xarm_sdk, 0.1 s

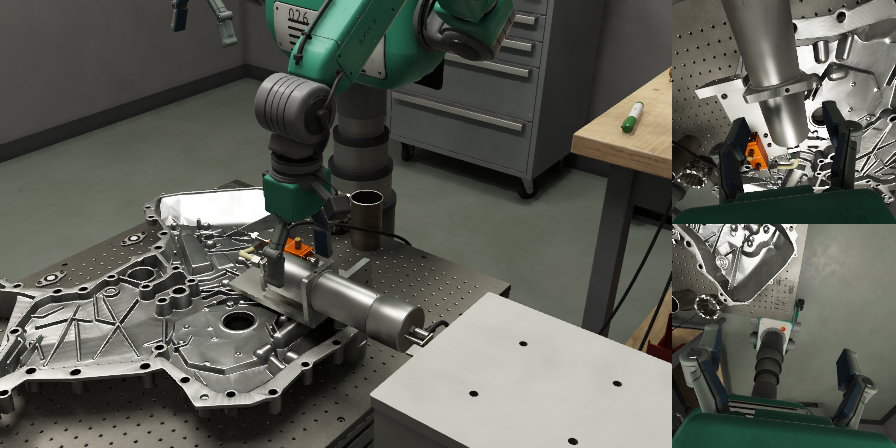R 401 4 305, 0 0 -100, 0 -100 0, 116. L 582 420 121, 0 0 -100, 100 8 0, 82. Camera 1193 1076 669, -63 -61 -48, -70 72 0
right.set_servo_cartesian([401.0, 4.1, 304.6, 179.9, 0.1, 0.0])
right.set_gripper_position(850)
left.set_servo_cartesian([581.6, 419.9, 120.8, -179.7, -0.2, 94.7])
left.set_gripper_position(601)

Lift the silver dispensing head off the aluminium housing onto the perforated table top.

right.set_servo_cartesian([401.0, 4.1, 304.6, 180.0, 0.1, 0.0])
left.set_servo_cartesian([582.3, 420.5, 89.6, -180.0, -0.4, 94.7])
